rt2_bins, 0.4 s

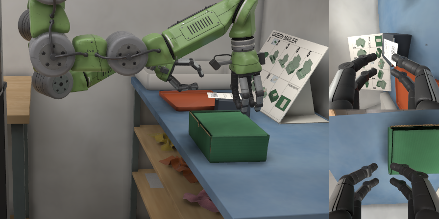R 585 -134 167, 17 1 -98, -5 100 0, 25, tips 19 -21 147, 18 20 147, -18 20 147, -18 -20 147. L 543 333 129, 93 -12 -34, -33 5 -94, 29, tips 19 23 147, 18 -23 146, -18 -23 146, -18 23 146. Base. Camera 162 -1470 531, 15 95 -27, 99 -14 5

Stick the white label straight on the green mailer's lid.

0 128 129 128 128 128 128 204 128 128 128 128 128 128 128 128 128 128 128 128 135 129 102 124 102 127 195 128 128 128 128 128 128 128 128 128 128 128 128 128 128 128
